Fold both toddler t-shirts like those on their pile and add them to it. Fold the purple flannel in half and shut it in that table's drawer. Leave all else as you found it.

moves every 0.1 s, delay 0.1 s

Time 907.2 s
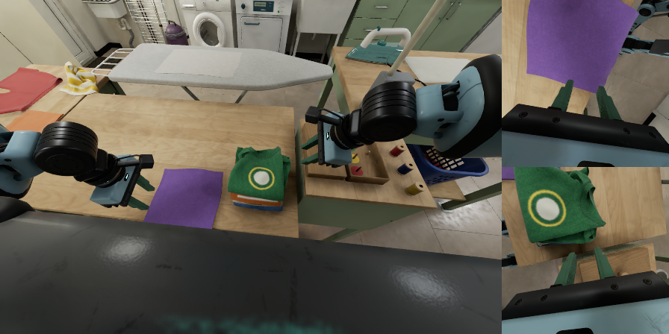C557 R537593319468590529508472596034e620521271 L428609292510600499501499400044e358537254 E506557

L499499502501506500500
hold
hold
hold
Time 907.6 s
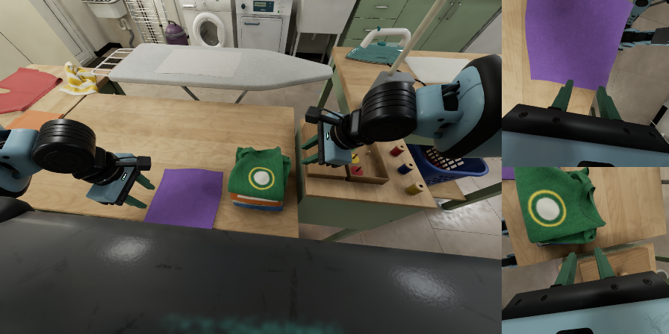C557 R537593319468590529508472596034e620521271 L427608293510599499491500400044e357537254 E506557

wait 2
L501500501
L502500502 B498501500
L502500502 B497502500
L502500502 B497503500
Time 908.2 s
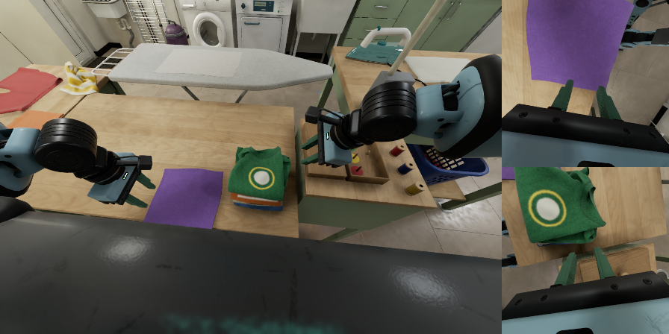C558 R537593319468590529508472596034e620521271 L428608294510599499491500400044e358537255 E506557

L503500503 B497503500
L504501504 B496503500
L505500504 B496504500
L505500504e504495509 B495504500
